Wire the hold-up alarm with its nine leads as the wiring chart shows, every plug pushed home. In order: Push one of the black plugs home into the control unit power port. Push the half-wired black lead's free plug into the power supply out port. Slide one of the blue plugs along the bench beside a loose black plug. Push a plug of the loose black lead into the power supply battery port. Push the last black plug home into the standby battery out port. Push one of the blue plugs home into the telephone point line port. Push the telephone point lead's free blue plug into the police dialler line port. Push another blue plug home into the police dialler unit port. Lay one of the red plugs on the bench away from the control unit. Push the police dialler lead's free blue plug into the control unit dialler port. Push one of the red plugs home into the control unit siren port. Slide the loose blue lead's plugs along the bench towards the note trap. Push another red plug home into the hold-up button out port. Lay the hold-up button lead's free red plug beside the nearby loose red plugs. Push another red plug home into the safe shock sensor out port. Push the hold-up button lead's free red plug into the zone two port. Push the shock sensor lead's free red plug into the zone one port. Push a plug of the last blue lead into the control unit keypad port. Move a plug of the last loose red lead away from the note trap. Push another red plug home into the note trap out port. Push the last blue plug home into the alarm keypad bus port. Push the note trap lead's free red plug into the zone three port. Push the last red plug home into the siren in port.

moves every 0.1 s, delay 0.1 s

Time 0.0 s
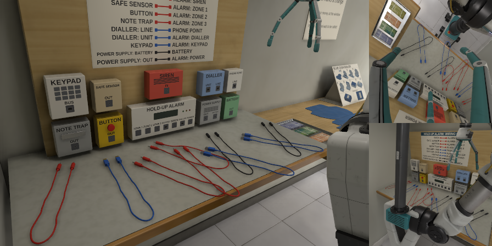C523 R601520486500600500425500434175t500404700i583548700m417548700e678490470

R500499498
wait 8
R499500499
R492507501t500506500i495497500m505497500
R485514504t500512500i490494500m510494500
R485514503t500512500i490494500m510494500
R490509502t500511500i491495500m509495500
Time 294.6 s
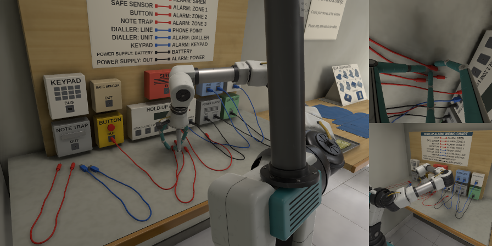C523 R495623476493594534481466592026t500481667i517510699m483510700e586543470

hold
R500499499
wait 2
Ri495497501m505497501
hold
Ri494497500m506496500
Ri494496499m506496499
hold
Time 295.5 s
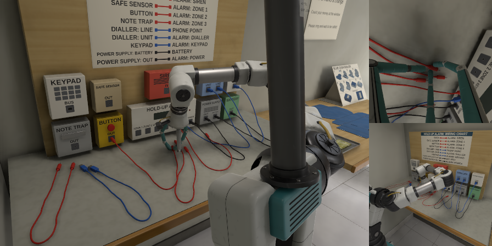C523 R495623476493594534481466592018t500481667i512507700m488507700e586543470

Ri493496499m508496498
Ri492497499m509496498
Ri491497498m510497498
Ri488498497m511497497
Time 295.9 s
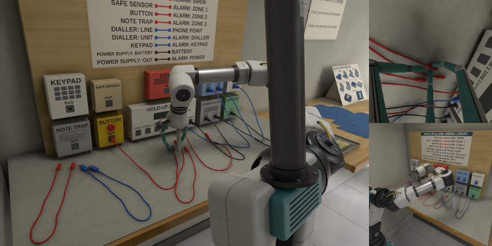C523 R495622476493594534481466592015t500481667i511505701m490505700e586543470

Ri487498496m513497496
Ri487499496m513498496
Ri486500496m514499496
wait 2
R500486498
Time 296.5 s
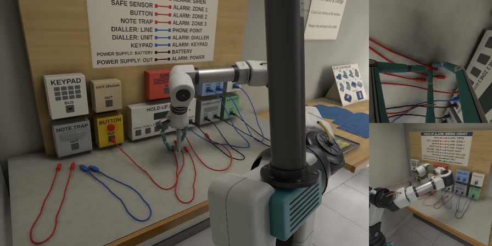C523 R495622476493594534481466592015t500481667i510505701m490505701e586543470

R499472498
R495455497500498500500
R489447494500496500500e497480493
R476448490500493500500e482478492
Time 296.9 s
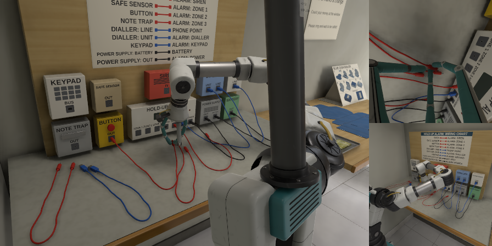C523 R493612476492594533480466592015t500481667i510506701m490505701e586539469

R463454485500491500500e470476491
R453460482500490500500e460481492
R449463481500489500500e457483491
R449465480501489500500e457485490
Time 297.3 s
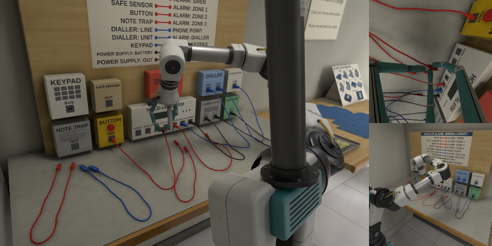C523 R480598472489594532470466589015t500481667i510506701m490505701e575532466

R450466480501489500500e458487489
R450467479501489500500e459487487
R450468479500489500500e459489486
R451468481500489501500e461490485
